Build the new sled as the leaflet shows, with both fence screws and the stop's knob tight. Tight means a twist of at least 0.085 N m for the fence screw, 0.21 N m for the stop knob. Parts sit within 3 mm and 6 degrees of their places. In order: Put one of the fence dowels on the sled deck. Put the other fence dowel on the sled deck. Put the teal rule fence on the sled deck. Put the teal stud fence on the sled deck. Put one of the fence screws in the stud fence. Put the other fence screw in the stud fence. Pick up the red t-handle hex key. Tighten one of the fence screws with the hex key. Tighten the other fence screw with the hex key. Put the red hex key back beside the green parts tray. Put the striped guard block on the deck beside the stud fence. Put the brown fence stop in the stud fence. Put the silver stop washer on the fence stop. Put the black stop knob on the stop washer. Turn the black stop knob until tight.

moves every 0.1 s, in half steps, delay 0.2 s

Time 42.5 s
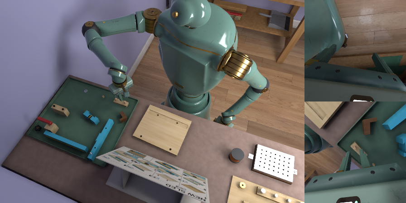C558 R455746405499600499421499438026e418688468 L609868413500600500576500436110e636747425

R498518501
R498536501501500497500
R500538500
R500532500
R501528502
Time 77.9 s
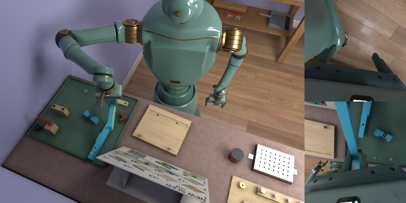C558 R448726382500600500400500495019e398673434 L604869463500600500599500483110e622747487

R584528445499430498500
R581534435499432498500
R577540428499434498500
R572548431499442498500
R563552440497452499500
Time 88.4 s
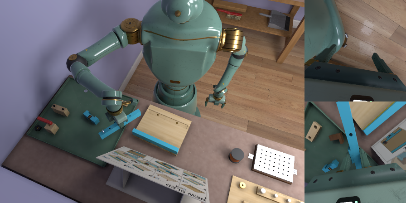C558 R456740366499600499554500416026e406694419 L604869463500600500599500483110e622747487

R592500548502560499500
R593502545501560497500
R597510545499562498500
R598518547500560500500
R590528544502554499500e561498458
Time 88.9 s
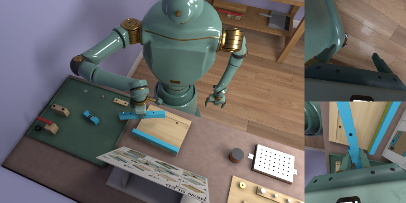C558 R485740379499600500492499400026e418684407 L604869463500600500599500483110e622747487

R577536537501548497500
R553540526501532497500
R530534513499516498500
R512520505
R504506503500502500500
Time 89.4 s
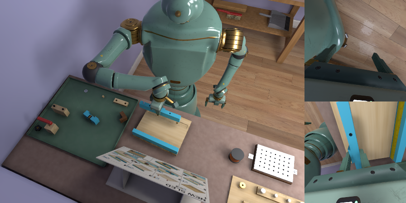C558 R502750387500600500457500410026e431686398 L604869463500600500599500483110e622747487

hold
hold
R518502490
R535506481
R538516482
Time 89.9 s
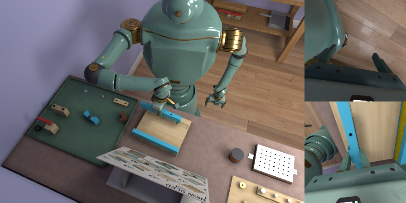C558 R503751387500600500456500410026e432686398 L604869463500600500599500483110e622747487

R527524487499500498500
R514518492
hold
hold
hold
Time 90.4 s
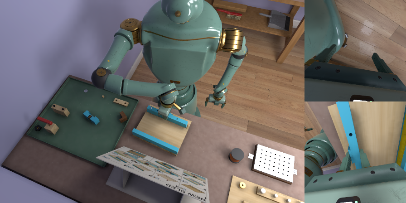C558 R510755382500600500456500410026e439690395 L604869463500600500599500483110e622747487

R501500502
R501502502
R501504502
R501504502
R500504500
R500504500
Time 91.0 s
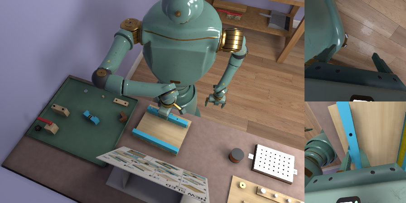C558 R511756383500600500456500410026e440690395 L604869463500600500599500483110e622747487

hold
R500504500
R498504501
R498504501
hold
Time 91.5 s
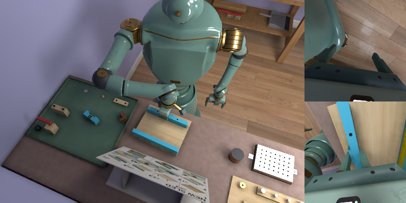C558 R511757383500600500456500410026e440691394 L604869463500600500599500483110e622747487

R500500500
R500500500500500500500
hold
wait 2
R498500501500500500514
R500500500500500500513
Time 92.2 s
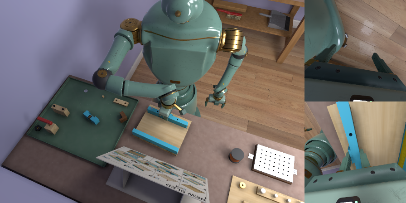C558 R511757383500600500456500410026e440691394 L604869463500600500599500483110e622747487

hold
hold
R498496501
R498488501
R501478502
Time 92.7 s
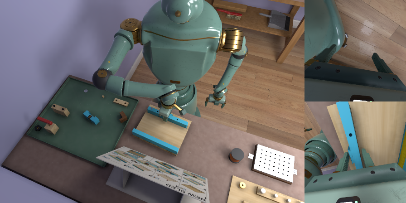C558 R511757383500600500456500410039e440691394 L604869463500600500599500483110e622747487

R503466501
R496458500
R462452502499502503500
R425452504501506502487
R398462505500510500500
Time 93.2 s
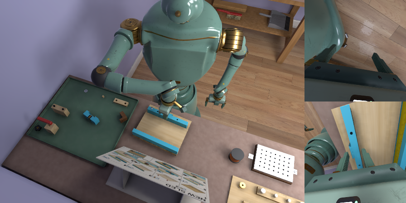C558 R511750383500600500456500410039e440686395 L604869463500600500599500483110e622747487

R384472504500512500500
R377480504500512500500
R374484503501512502500
R376490506501512502500
R377492508501512502500
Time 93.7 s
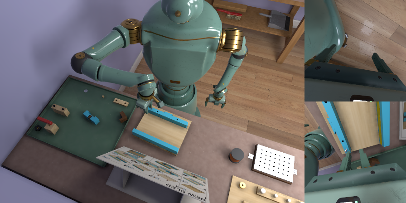C558 R483740384500600499448499414026e416679410 L604869463500600500599500483110e622747487

R376494506501512502500
R375496504501512502500
R375498504501512502500
R376502506501512502500
R376504506501512502500
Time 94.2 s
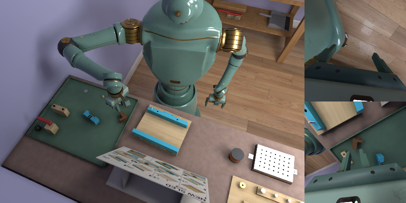C558 R449738386500600499439500421026e396682436 L604869463500600500599500483110e622747487

R374502507501514502500
R372500508501514502500
R371498509501512502500
R371502509499512503500
R373506510499512503500
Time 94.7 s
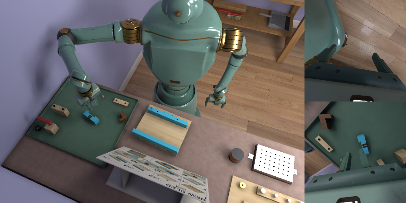C558 R415738388500600500430500428026e390686456 L604869463500600500599500483110e622747487

R379506509501512502500
R390506508501510502500
R415510508499508503500
R442512507499506503500
R469508506
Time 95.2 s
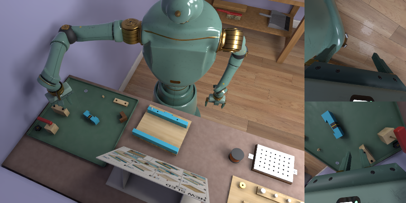C558 R383739391501600500423501436026e389688463 L604869463500600500599500483110e622747487

hold
R498500501
hold
R500502500
R499512498
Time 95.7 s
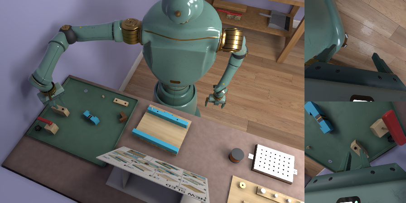C558 R375741392500600500422500438026e389689463 L604869463500600500599500483110e622747487

R499524498
R499532498
R499534498
R499528498
R500520500
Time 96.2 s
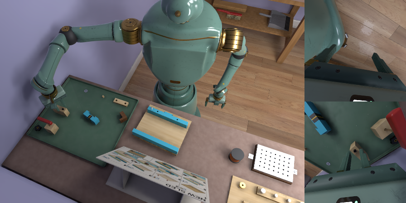C558 R375747392500600500422500438026e389689463 L604869463500600500599500483110e622747487

R499510503
hold
hold
R500498500500500500474
hold
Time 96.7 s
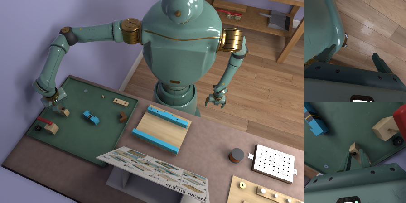C558 R374751392500600500422500438026e389690462 L604869463500600500599500483110e622747487

hold
hold
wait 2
R499484498
R499468498
R500458500
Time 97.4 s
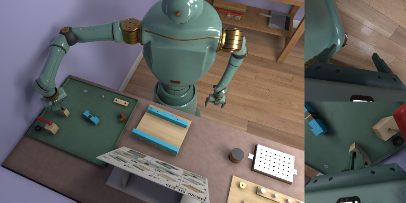C558 R374750392500600500422500438008e389690462 L604869463500600500599500483110e622747487

R500454500
R500454500
R504454500
R530452500
R561454499500502500500
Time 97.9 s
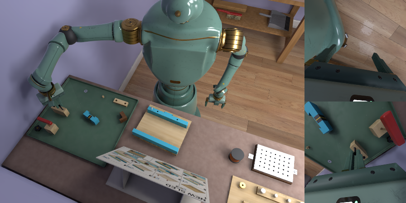C558 R374740391499600500422499438008e389689462 L604869463500600500599500483110e622747487

R594464501
R614474504501502497500e498486496
R620480503501502497500
R619486501
R621492500501502497500
